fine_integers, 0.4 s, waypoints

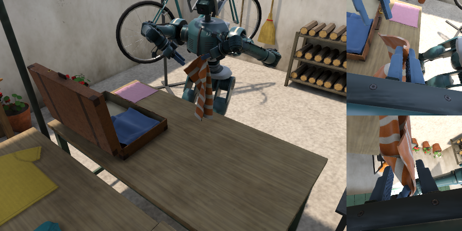R 493 78 401, -36 62 -70, -86 -51 -1, 39. L 442 181 426, -13 -83 -55, -99 16 0, 7. Base. Camera 1717 782 1013, -70 -44 -56, -52 85 -2
49303,7756,40079,-22455,12667,9449,3886,44232,18063,42612,14664,-17248,8003,733,0,0,0

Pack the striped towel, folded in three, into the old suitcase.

47443,10108,37061,-22469,12671,9456,3240,44234,18080,42614,14662,-17245,8004,718,1,-13,0
